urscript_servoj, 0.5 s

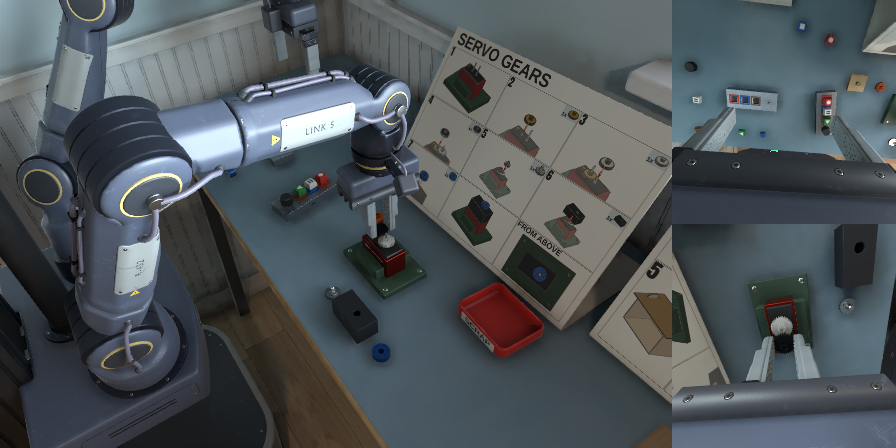R joints 4 16 6 88 -23 77 -78, 462 -279 87, 1 0 -100, -100 9 -1, 22. L joints -32 39 -2 48 -16 103 27, 512 47 208, 0 0 -100, 0 -100 0, 110. Torso joints 285. Base. Camera 128 -775 662, 33 64 -69, 85 -53 -8
servoj([0.0663, 0.2874, 0.1112, 1.5332, -0.3930, 1.3452, -1.3528]) # right
rq_move(204) # right
servoj([-0.5536, 0.6762, -0.0431, 0.8357, -0.2838, 1.7993, 0.4766]) # left
rq_move(0) # left
set_torso([0.285])
set_base([0.000, 0.000, 0.0000])

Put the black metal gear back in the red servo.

servoj([0.0684, 0.2906, 0.1099, 1.5416, -0.3943, 1.3337, -1.3516]) # right
rq_move(213) # right
